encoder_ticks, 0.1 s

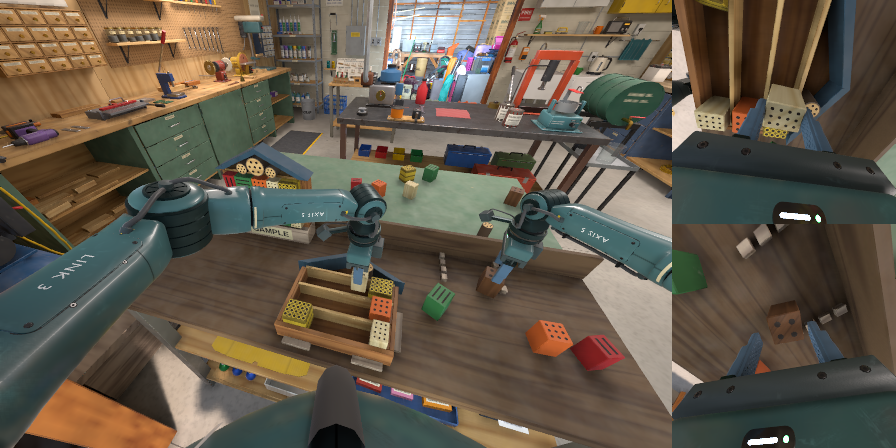R joints 66 56 -74 70 -101 81 -45, 518 -432 92, 1 0 -100, 84 -54 0, 64. L joints 85 1 -100 71 -94 76 -34, 488 -59 122, 6 -2 -100, 96 -26 6, 47. Torso joints 467. Base. Head 0 40. Camera 115 0 585, 77 0 -64, 0 -100 0
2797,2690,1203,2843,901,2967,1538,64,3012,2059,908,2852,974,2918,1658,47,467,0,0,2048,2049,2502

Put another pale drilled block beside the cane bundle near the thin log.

2797,2690,1203,2843,901,2967,1538,64,3007,2053,906,2848,969,2912,1661,37,467,0,0,2048,2049,2502
